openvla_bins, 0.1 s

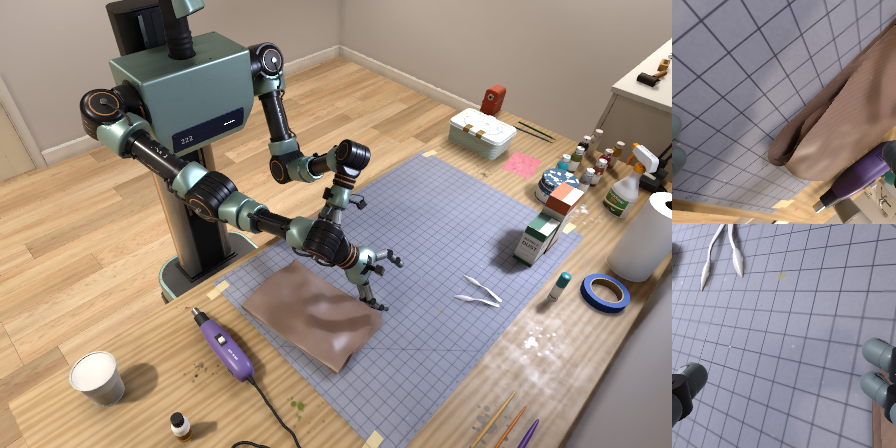R 131 147 1064, 67 48 57, -42 88 -24, 96, tips 0 -57 146, 12 56 146, -12 56 147. L -30 38 1180, -32 94 14, 25 22 -94, 124, tips 0 71 146, 12 -70 146, -12 -70 147. Camera 916, 4 -72 -70

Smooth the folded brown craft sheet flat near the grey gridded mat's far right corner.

128 128 128 128 129 127 195 128 128 128 128 128 128 128 128 128 128 127 128 127 131 129 252 128 129 128 128 127 128 128 127 128
